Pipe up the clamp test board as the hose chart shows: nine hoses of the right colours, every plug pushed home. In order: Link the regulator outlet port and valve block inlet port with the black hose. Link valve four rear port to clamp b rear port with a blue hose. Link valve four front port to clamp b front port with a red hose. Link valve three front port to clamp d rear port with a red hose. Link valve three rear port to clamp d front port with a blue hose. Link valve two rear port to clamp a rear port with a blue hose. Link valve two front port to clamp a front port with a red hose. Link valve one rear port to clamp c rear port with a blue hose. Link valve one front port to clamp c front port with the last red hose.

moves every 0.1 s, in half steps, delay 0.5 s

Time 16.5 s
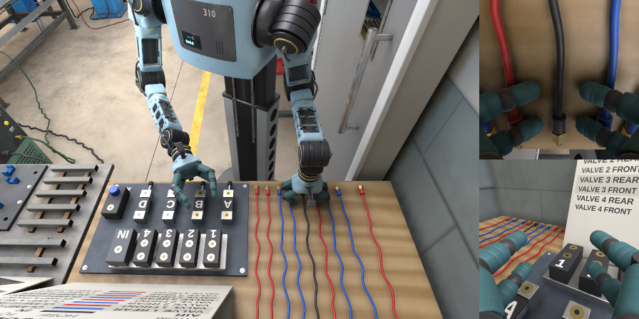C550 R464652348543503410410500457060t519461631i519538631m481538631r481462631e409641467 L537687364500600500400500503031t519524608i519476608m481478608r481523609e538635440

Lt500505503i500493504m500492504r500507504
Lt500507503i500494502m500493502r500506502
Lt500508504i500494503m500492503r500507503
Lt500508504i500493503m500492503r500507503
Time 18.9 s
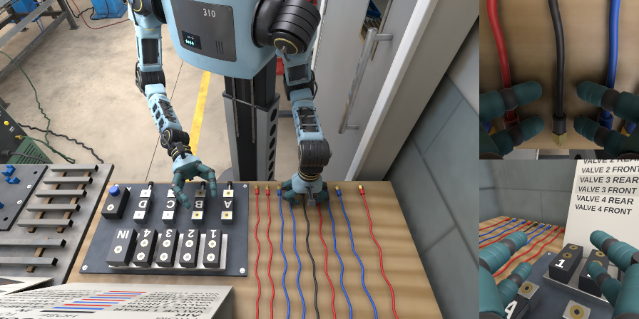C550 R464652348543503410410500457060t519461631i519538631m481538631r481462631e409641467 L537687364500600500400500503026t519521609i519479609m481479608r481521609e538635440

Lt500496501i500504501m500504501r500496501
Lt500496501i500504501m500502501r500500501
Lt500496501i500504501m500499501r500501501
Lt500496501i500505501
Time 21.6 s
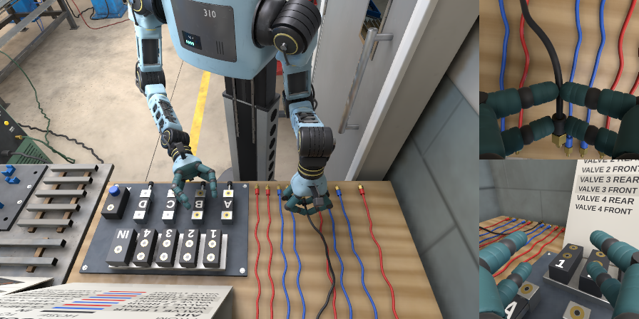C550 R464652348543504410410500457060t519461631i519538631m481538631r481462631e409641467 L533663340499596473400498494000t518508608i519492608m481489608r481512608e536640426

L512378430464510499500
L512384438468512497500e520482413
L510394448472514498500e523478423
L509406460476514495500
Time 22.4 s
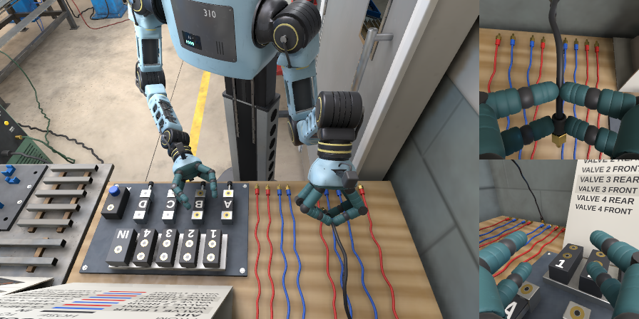C550 R464652348543504410410500457060t519461631i519538631m481538631r481462631e409641467 L535623310494575435400493501000t518508608i519492608m481489608r481512608e538641397

L504428481486518492500
L504426483486520492500e526466452
L503418485485524490500e548456456
L499410487483530486500e571444462
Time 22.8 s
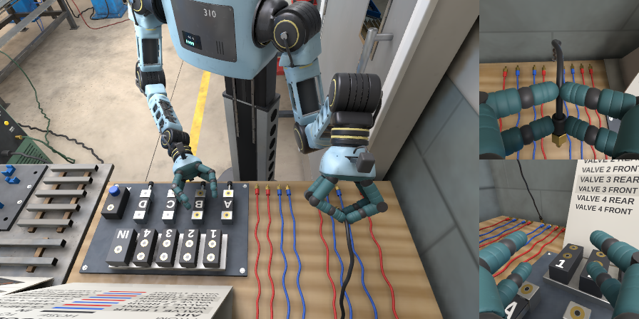C550 R464652348543504410410500457060t519461631i519538631m481538631r481462631e409641467 L536608304490568427401496510000t518508608i519492608m481489608r481512608e541636386

L493402493481538482500e585432467
L487400501482544480500e590424473
L478404511483550478500e586420482
L466414520483552478500e577422491
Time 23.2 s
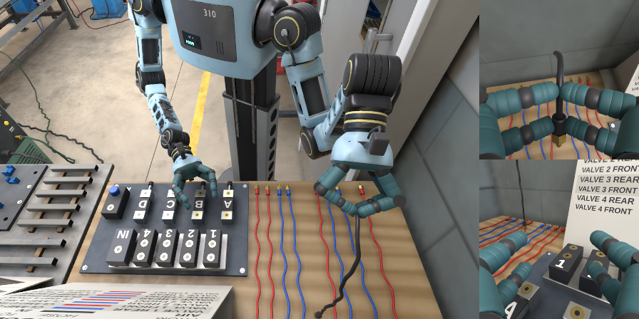C550 R464652348543504410410500457060t519461631i519538631m481538631r481462631e409641467 L537598300485563424402501520000t518508608i519492608m481489608r481512608e544631377

L455428532483554478500e560434498
L448442539484554481500e538450495
L440458546487552484500
L435470550489550485500
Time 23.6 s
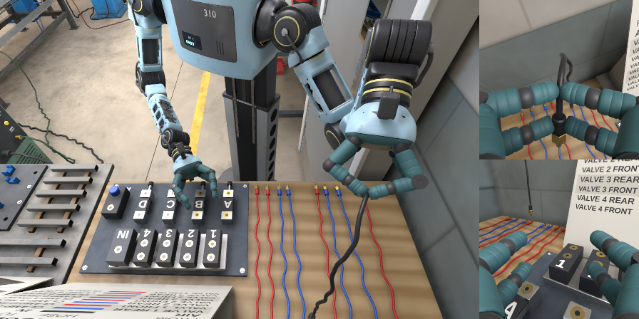C550 R464652348543504410410500457060t519461631i519538631m481538631r481462631e409641467 L535580298474557422410515541000t518508608i519492608m481489608r481512608e557620370

L431482552489546488500
L429488555490544490500
L429496555490542493500
L430500554491538496500
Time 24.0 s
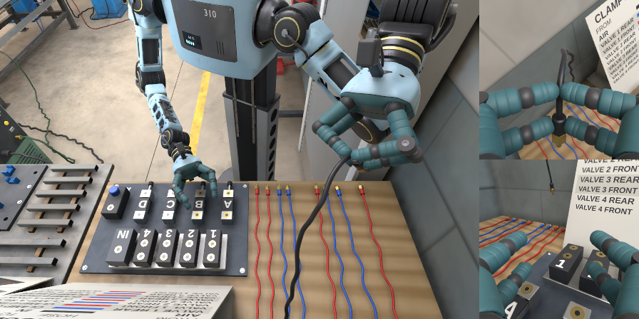C550 R464652348543504410410500457060t519461631i519538631m481538631r481462631e409641467 L529569302460555427427529562000t518508608i519492608m481489608r481512608e569608369

L433506550492534497500
L438508547494530498500
L443508543496526499500
L449508537496522499500
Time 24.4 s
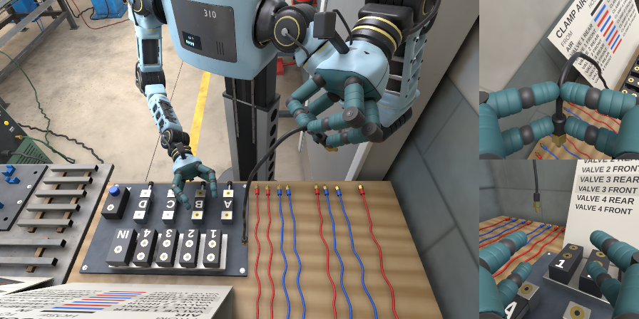C550 R464652348543504410410500457060t519461631i519538631m481538631r481462631e409641467 L516565311445555437451540578000t518508608i519492608m481489608r481512608e569604367

L454508534497520500500
L459508530496516502500
L462508529498516503500
L463508528499514502500
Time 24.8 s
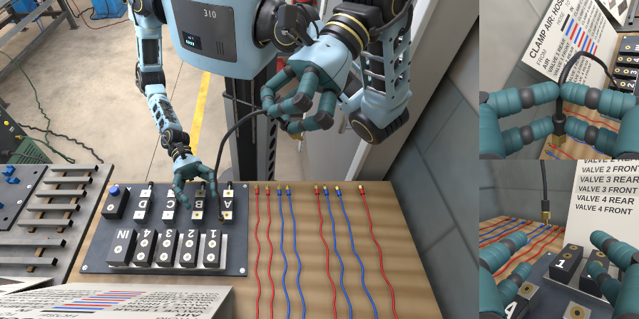C550 R464652348543504410410500457060t519461631i519538631m481538631r481462631e409641467 L505566319435554446468544583000t518508608i519493608m481489608r481512608e568605366

L473506520499510502500
hold
hold
hold
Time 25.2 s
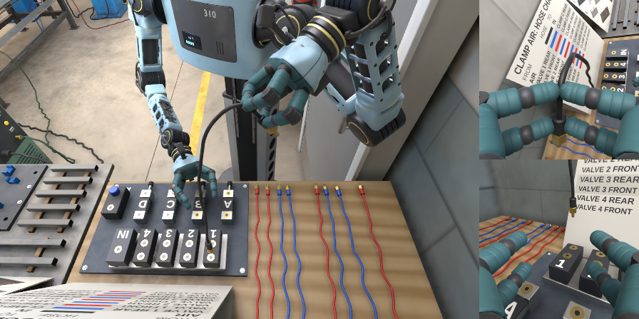C550 R464652348543504410410500457060t519461631i519538631m481538631r481462631e409641467 L497567325429552452477546585000t518508608i519493608m481489608r481512608e567606365

hold
hold
hold
L498498506
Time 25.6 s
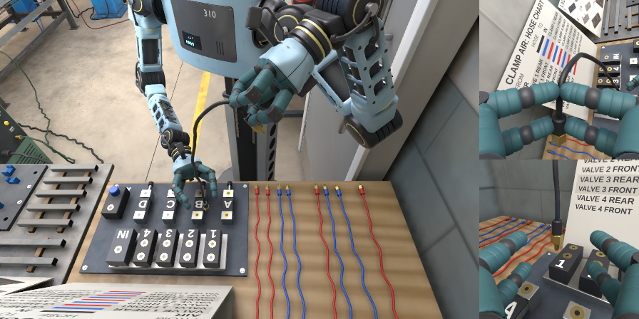C550 R464652348543504410410500457060t519461631i519538631m481538631r481462631e409641467 L493568327427552456481547586000t518508608i519493608m481489608r481512608e566607365

hold
hold
hold
hold
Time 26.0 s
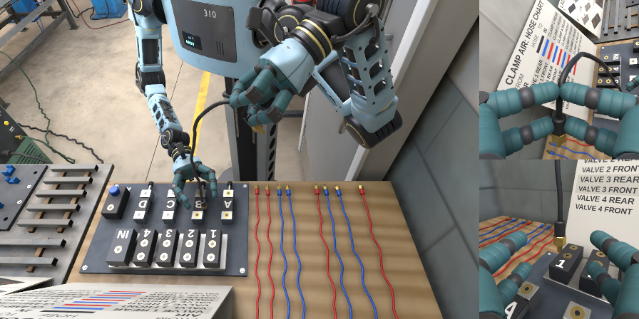C550 R464652348543504410410500457060t519461631i519538631m481538631r481462631e409641467 L493568327426551456481547586000t518508608i519493608m481489608r481512608e565608365

hold
hold
hold
hold
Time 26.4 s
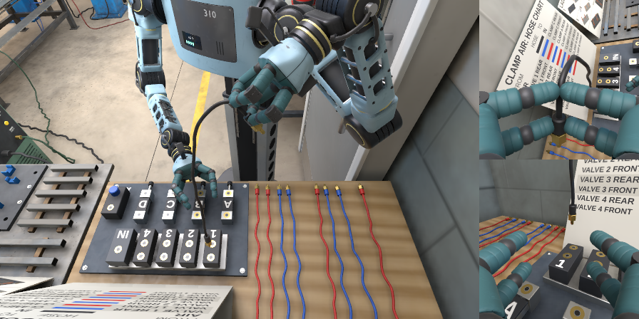C550 R464652348543504410410500457060t519461631i519538631m481538631r481462631e409641467 L493568328427551456481547586000t518508608i519493608m481489608r481512608e565608365

hold
hold
hold
hold
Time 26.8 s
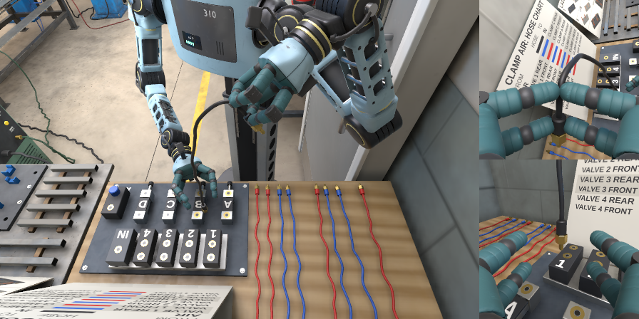C550 R464652348543504410410500457060t519461631i519538631m481538631r481462631e409641467 L493568328427552456481547586000t518508608i519493608m481489608r481512608e565608365

hold
hold
hold
hold
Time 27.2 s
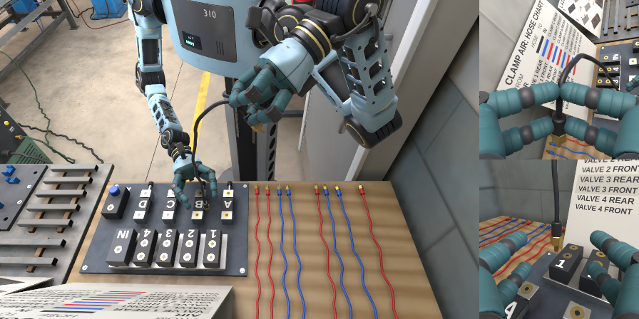C550 R464652348543504410410500457060t519461631i519538631m481538631r481462631e409641467 L493568328427551456481547586000t518508608i519493608m481489608r481512608e565608365

hold
hold
hold
hold
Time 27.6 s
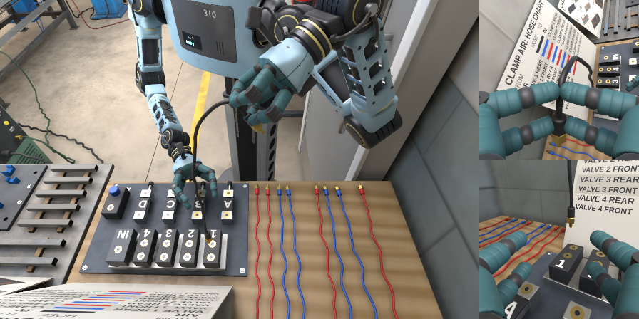C550 R464652348543504410410500457060t519461631i519538631m481538631r481462631e409641467 L493568328427551456481547586000t518508608i519493608m481489608r481512608e565608365

hold
hold
hold
hold
